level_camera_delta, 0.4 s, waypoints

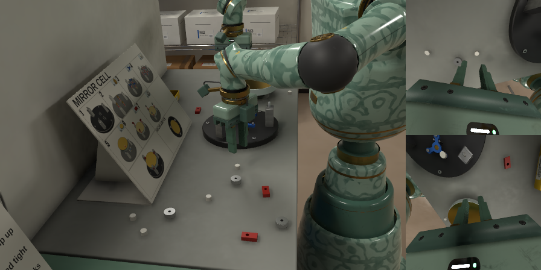R 67 458 1270, 0 100 -1, -96 0 27, 22. L 46 508 877, 1 100 -1, 70 0 72, 30. Base. Camera 587, -4 48 88, 100 8 0

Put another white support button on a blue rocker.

R470472655501500500500 L498529514501500501500 B500500500
